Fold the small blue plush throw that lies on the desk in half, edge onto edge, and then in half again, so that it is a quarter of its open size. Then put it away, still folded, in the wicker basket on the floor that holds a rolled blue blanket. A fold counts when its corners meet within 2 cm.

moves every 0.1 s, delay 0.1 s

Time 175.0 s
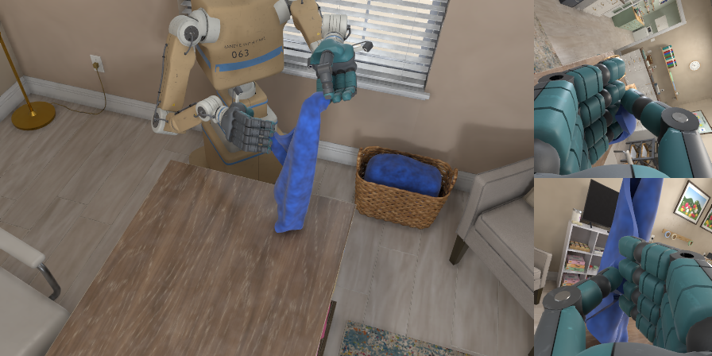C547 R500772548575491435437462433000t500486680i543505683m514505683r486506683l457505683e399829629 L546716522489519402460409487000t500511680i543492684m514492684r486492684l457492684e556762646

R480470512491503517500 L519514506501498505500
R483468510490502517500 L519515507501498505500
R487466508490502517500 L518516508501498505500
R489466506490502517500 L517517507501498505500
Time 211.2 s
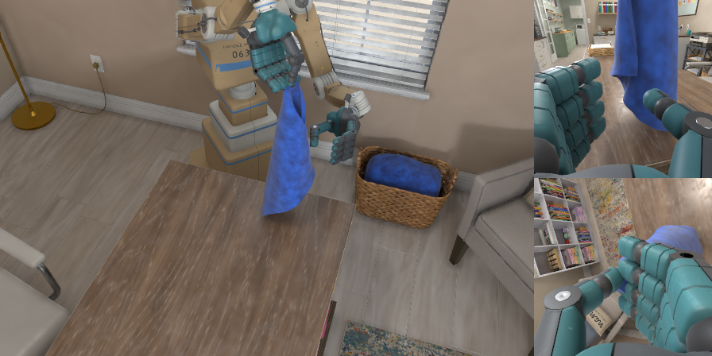C547 R516707527529582450432555549000t500488679i543505683m514505683r486505683l457505683e463711609 L551792554449496414414500551051t500540680i543463684m514463684r486463684l457463684e564827685

hold
hold
hold
hold
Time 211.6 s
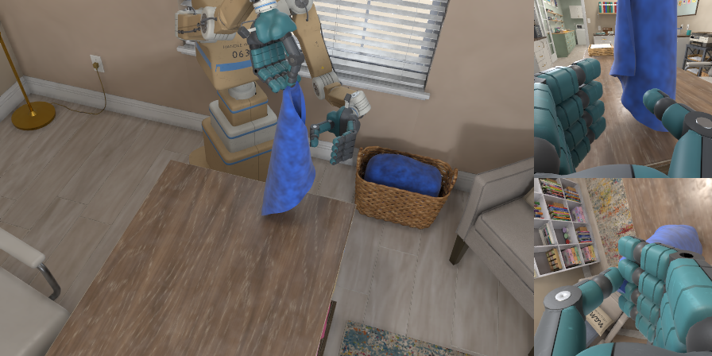C547 R516707527529582450432555549000t500488679i543505683m514505683r486505683l457505683e463711609 L551792554449496414414500551051t500540680i543463684m514463684r486463684l457463684e564827685

hold
hold
hold
hold
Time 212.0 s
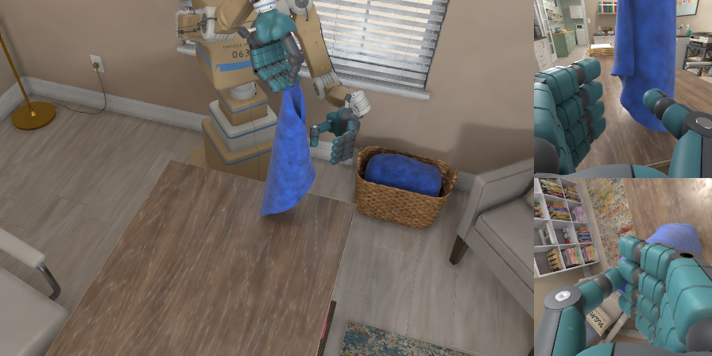C547 R516707527529582450432555549000t500488679i543505683m514505683r486505683l457505683e463711609 L551792554449496414414500551051t500540680i543463684m514463684r486463684l457463684e564827685

hold
hold
hold
hold
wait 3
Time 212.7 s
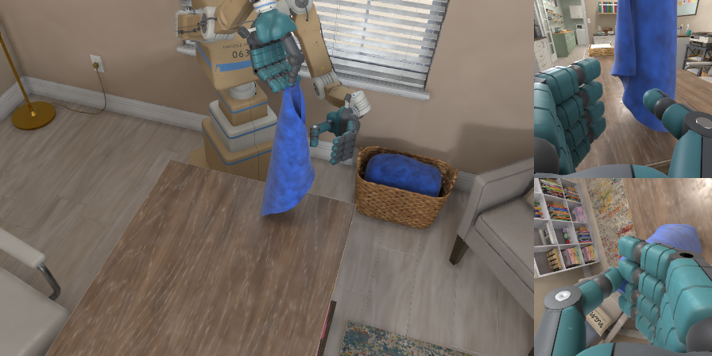C547 R516707527529582450432555549000t500488679i543505683m514505683r486505683l457505683e463711609 L551792554449496414414500551051t500540680i543463684m514463684r486463684l457463684e564827685

hold
hold
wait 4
R504500501500499496500 L503498500500498500500
R509500499499498491500 L506498499500495500500
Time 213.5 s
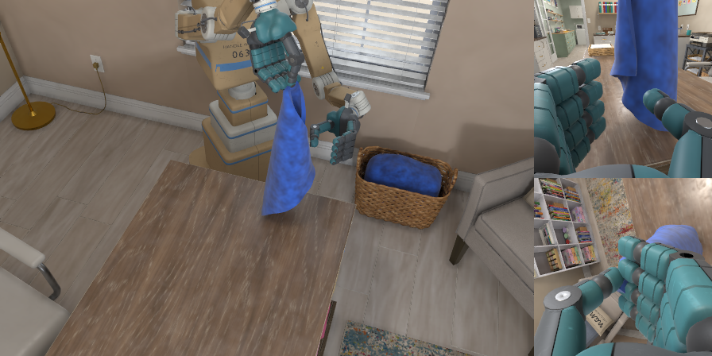C547 R517707527532581451433556549000t500488679i543505683m514505683r486505683l457505683e463711609 L551792554450496414413500550051t500540680i543463684m514463684r486463684l457463684e564827685

R511500496498497489500 L508498498500494500500
R513500495497497488500 L508498497500494500500
R514499496498496487500 L509497497500493500500
R514499496498496487500 L510497497500493500500
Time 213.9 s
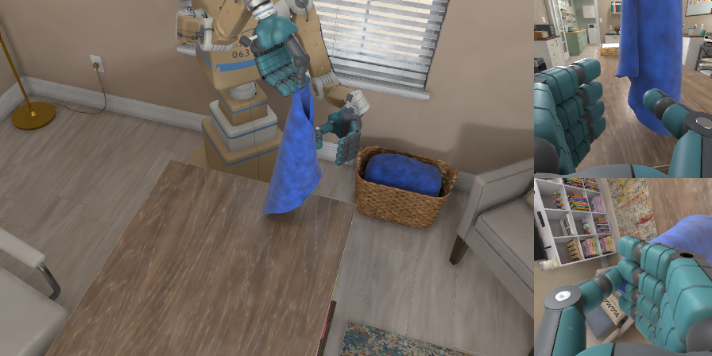C547 R523707524547573450442568544000t500488679i543505683m514505683r486505683l457505683e461720603 L556792552458497409409500542051t500540680i543463684m514463684r486463684l457463684e563828686

R514499496498496487500 L510497497500493500500
R515500496498496487500 L509497497500493500500
R515500495497496487500 L509497497499493500500
R515499494497496488500 L509497497499494500500
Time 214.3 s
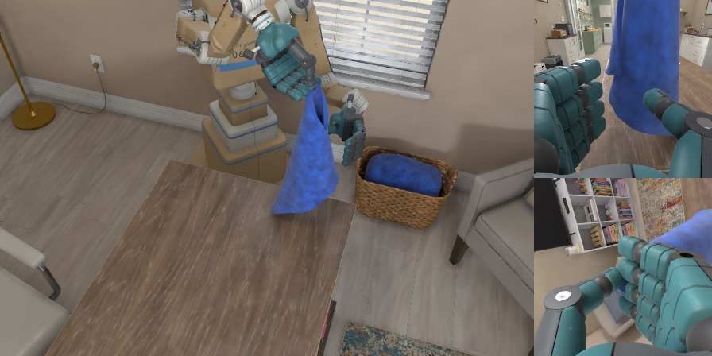C547 R530707521562560451453580538000t500489679i543505683m514505683r486505683l457505683e458729598 L560792550468497405405500532051t500540680i543463684m514463684r486463684l457463684e561829686

R515499494498495488500 L509498497500494500500
R515499495498495487500 L510497497500493500500
R514500495498496487500 L510497497500493500500
R515500495497496487500 L509497497500493500500
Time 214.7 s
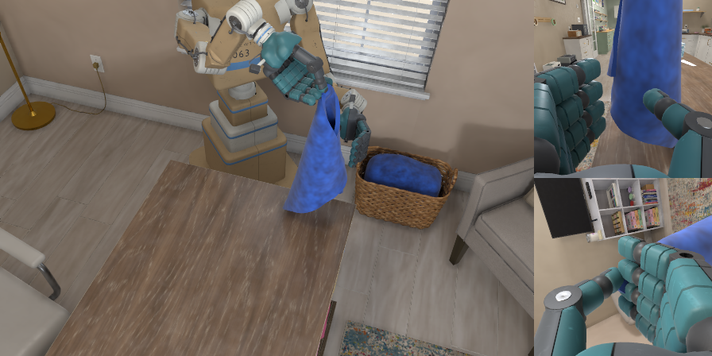C547 R537707517575547454466588533000t500489678i543505683m514505683r486505683l457505683e456736596 L565792548477497403403500523051t500540680i543463684m514463684r486463684l457463684e560829685

R515500497497496487500 L509497497500493500500
R515501498498497487500 L509497497500493500500
R515500497498497487500 L510497497499493500500
R516500496498496487500 L509498497499493500500
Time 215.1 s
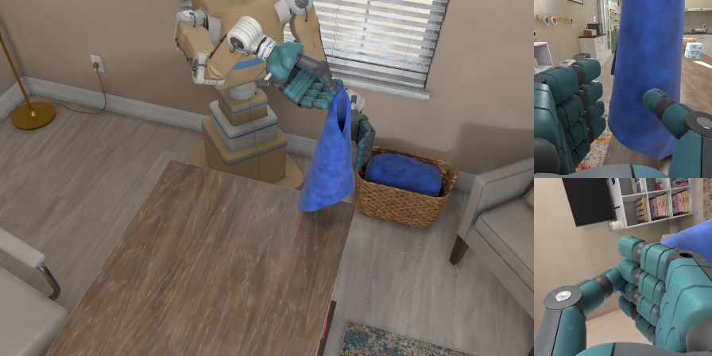C547 R544707515585530456482594529000t500489678i543505683m514505683r486505683l457505683e455744594 L569791546487496401401500513051t500540680i543463684m514463684r486463684l457463684e559829684

R515500496498496488500 L509498498500494500500
R514500497498497489500 L508497498500494500500
R511499499498498490500 L507497499500495500500
R508499500498498492500 L505498499500496500500
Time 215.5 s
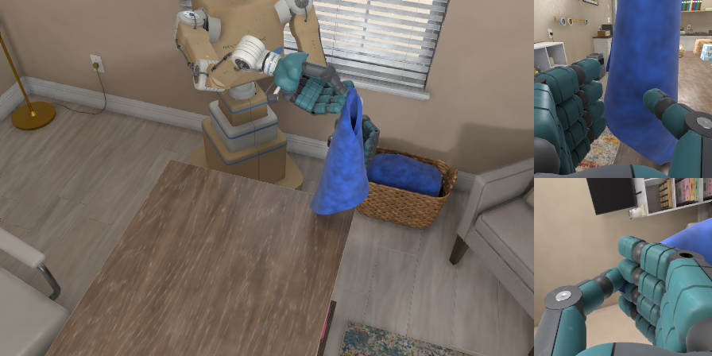C547 R551708512590515460496597526000t500490678i543505683m514505683r486505683l457505683e456750593 L573791544495497400400500505051t500540680i543463684m514463684r486463684l457463684e557829683

R504499501
R501499502 L500498501
R499498503500500499500
hold
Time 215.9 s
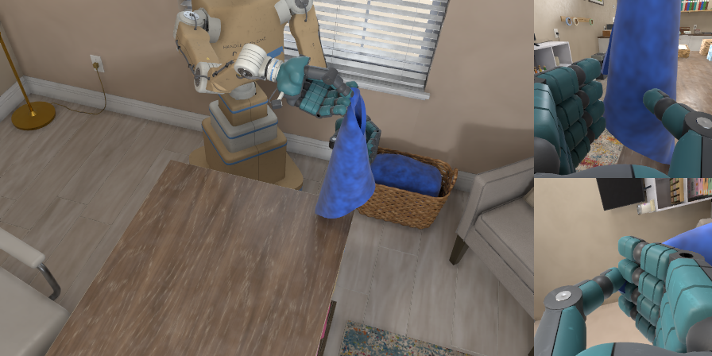C547 R552708512591511461499597525000t500490678i543505683m514505683r486505683l457505683e456751593 L574791544497497400400500503051t500540680i543463684m514463684r486463684l457463684e557829683

hold
hold
R500498503
hold
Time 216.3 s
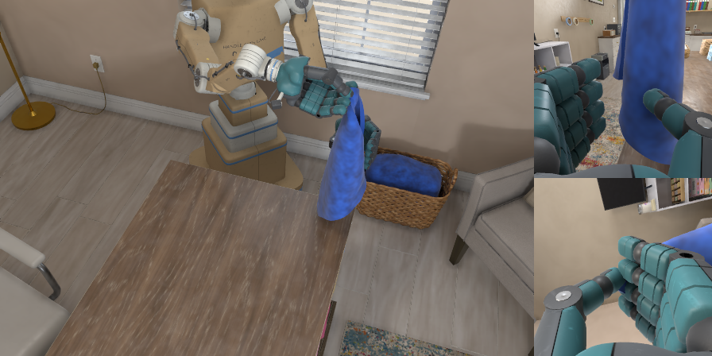C547 R552708512591510461500597525000t500490678i543505683m514505683r486505683l457505683e456751593 L574791544497497400400500503051t500540680i543463684m514463684r486463684l457463684e557829683

R499498504
hold
hold
hold
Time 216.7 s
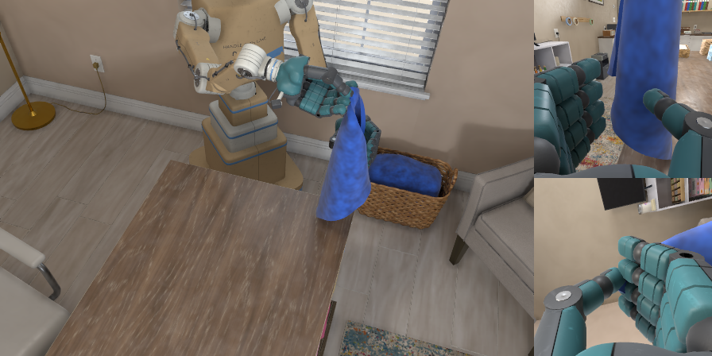C547 R552708512591510461500597525000t500490678i543505683m514505683r486505683l457505683e456751593 L574791544497497400400500503051t500540680i543463684m514463684r486463684l457463684e557829683

hold
hold
hold
hold
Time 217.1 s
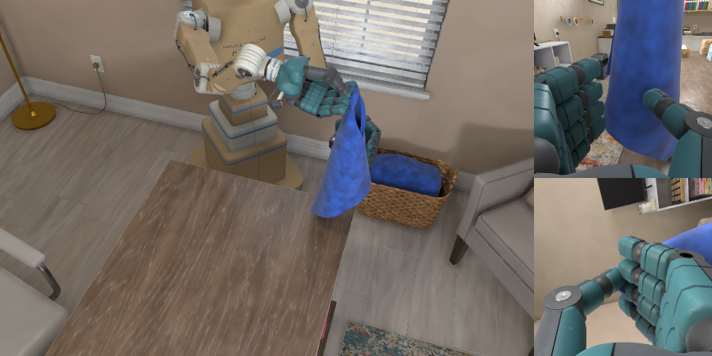C547 R552708512591510461500597525000t500490678i543505683m514505683r486505683l457505683e456751593 L574791544497497400400500503051t500540680i543463684m514463684r486463684l457463684e557829683

hold
hold
hold
hold
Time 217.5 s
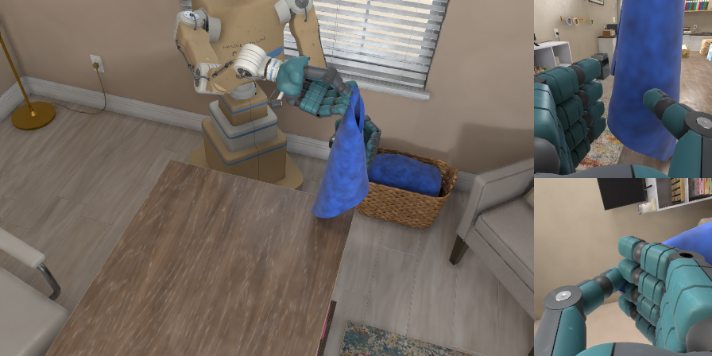C547 R552708512591510461500597525000t500490678i543505683m514505683r486505683l457505683e456751593 L574791544497497400400500503051t500540680i543463684m514463684r486463684l457463684e557829683

hold
hold
hold
hold
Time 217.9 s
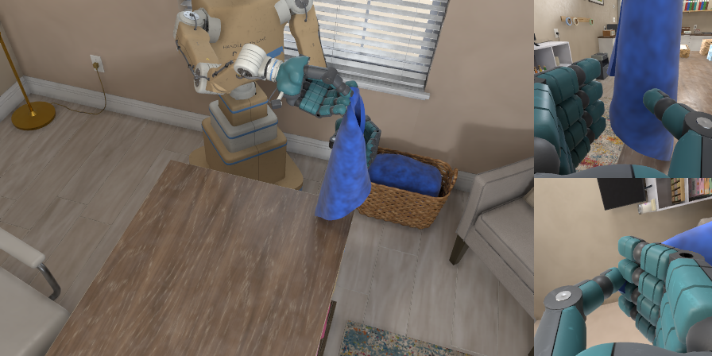C547 R552708512591510461500597525000t500490678i543505683m514505683r486505683l457505683e456751593 L574791544497497400400500503051t500540680i543463684m514463684r486463684l457463684e557829683

hold
hold
hold
hold
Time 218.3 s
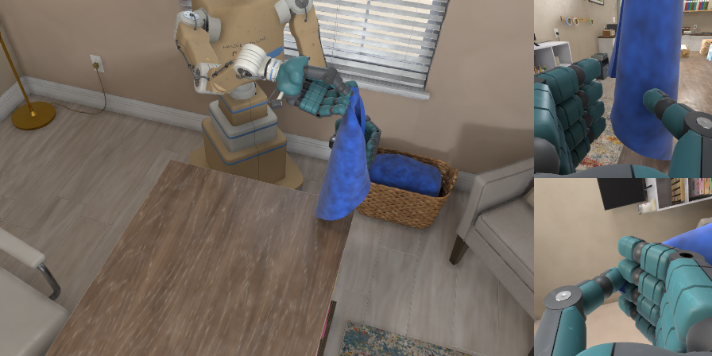C547 R552708512591510461500597525000t500490678i543505683m514505683r486505683l457505683e456751593 L574791544497497400400500503051t500540680i543463684m514463684r486463684l457463684e557829683

hold
hold
hold
hold
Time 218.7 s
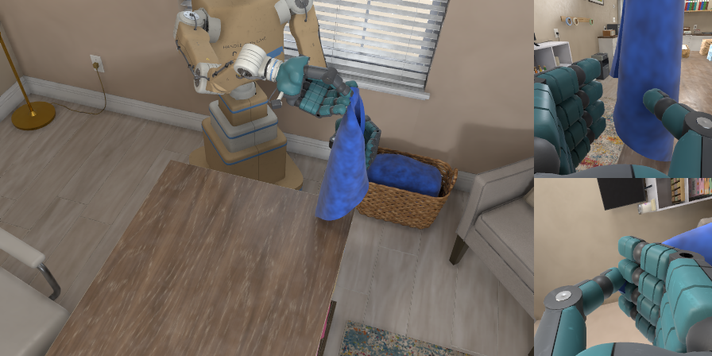C547 R552708512591510461500597525000t500490678i543505683m514505683r486505683l457505683e456751593 L574791544497497400400500503051t500540680i543463684m514463684r486463684l457463684e557829683

hold
hold
hold
hold
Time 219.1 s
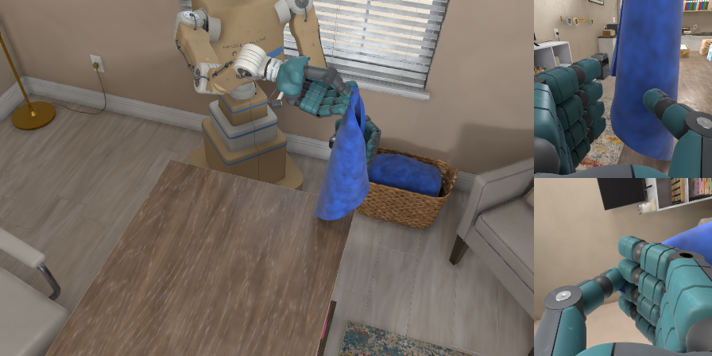C547 R552708512591510461500597525000t500490678i543505683m514505683r486505683l457505683e456751593 L574791544497497400400500503051t500540680i543463684m514463684r486463684l457463684e557829683

hold
hold
hold
hold
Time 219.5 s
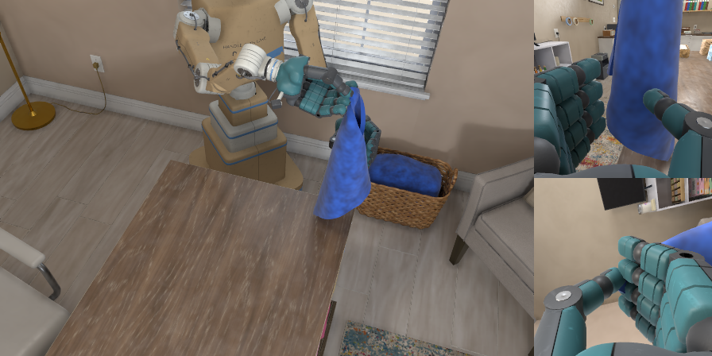C547 R552708512591510461500597525000t500490678i543505683m514505683r486505683l457505683e456751593 L574791544497497400400500503051t500540680i543463684m514463684r486463684l457463684e557829683

hold
hold
hold
hold
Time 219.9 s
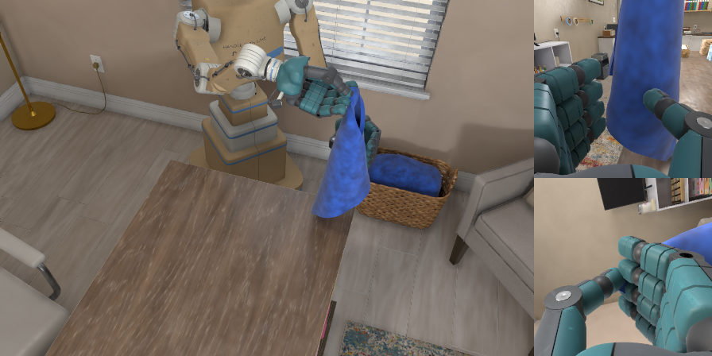C547 R552708512591510461500597525000t500490678i543505683m514505683r486505683l457505683e456751593 L574791544497497400400500503051t500540680i543463684m514463684r486463684l457463684e557829683

hold
hold
hold
hold
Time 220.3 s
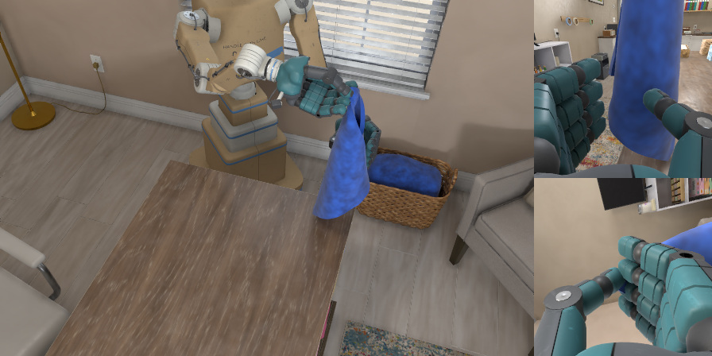C547 R552708512591510461500597525000t500490678i543505683m514505683r486505683l457505683e456751593 L574791544497497400400500503051t500540680i543463684m514463684r486463684l457463684e557829683

hold
hold
hold
hold
